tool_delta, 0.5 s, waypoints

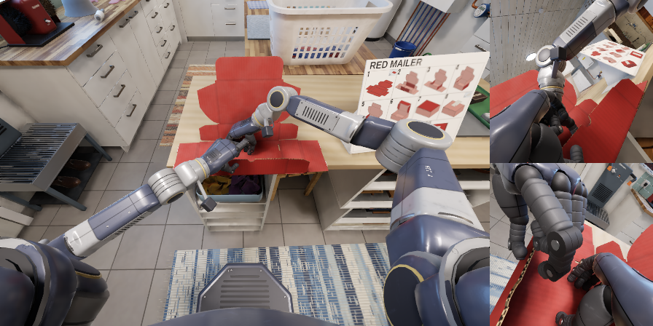R -13 508 420, -1 100 -10, -98 1 18, 47, tips 15 17 124, 21 81 126, 4 77 124, -12 81 122, -28 83 109. L -7 456 349, 51 72 46, -53 69 -49, 26, tips 18 -18 106, 16 -75 107, 6 -44 75, -10 -40 66, -22 -39 60. Base. Head 0 54. Camera 1425, 0 81 58, 100 0 0

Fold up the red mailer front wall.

R499497511503501500511t500495500i500500500m499511504r500499499l500500500 L470493525531506505498t496499499i500500500m500500500r500500500l500500500 B500500500
